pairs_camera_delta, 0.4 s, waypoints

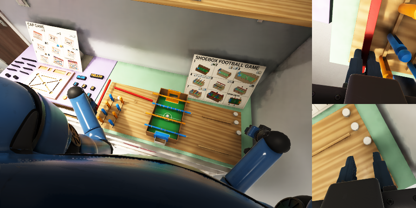R 478 142 700, 28 5 96, 83 49 -27, 32. L -395 56 886, 0 48 88, 98 19 -10, 11. Base. Camera 876, 0 -48 -88

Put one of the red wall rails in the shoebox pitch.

R: position x=+0 y=+0 z=+0 | L: position x=+33 y=-20 z=-54 rotation rx=-0.2 ry=-0.1 rz=-0.5 grip=-11 | base forward=+0 left=+0 turn_left=+0.0
